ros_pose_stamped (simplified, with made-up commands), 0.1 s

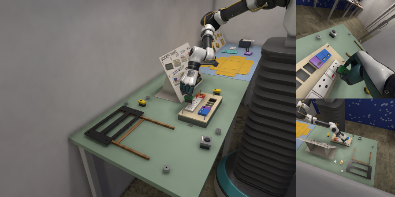R 327 -420 108, 2 -8 -100, 98 20 0, 10, tips 17 29 124, 17 62 125, 7 45 63, -11 43 56, -22 42 51. Base. Camera 1167 -49 599, -69 -53 -48, -59 81 -4
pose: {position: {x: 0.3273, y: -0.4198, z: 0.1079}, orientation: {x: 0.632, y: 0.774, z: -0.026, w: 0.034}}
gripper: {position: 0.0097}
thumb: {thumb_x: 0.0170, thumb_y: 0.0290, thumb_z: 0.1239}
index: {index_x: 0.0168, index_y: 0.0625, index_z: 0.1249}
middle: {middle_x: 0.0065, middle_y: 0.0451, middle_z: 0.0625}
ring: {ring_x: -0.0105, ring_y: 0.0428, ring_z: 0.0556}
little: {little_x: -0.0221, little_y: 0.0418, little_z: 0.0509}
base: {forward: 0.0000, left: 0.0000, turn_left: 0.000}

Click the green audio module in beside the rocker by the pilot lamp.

pose: {position: {x: 0.3269, y: -0.4157, z: 0.1103}, orientation: {x: 0.632, y: 0.774, z: -0.026, w: 0.035}}
gripper: {position: 0.0000}
thumb: {thumb_x: 0.0195, thumb_y: 0.0570, thumb_z: 0.1129}
index: {index_x: 0.0203, index_y: 0.0354, index_z: 0.1129}
middle: {middle_x: 0.0065, middle_y: 0.0451, middle_z: 0.0624}
ring: {ring_x: -0.0107, ring_y: 0.0430, ring_z: 0.0552}
little: {little_x: -0.0216, little_y: 0.0419, little_z: 0.0511}
base: {forward: -0.0033, left: 0.0350, turn_left: -0.056}
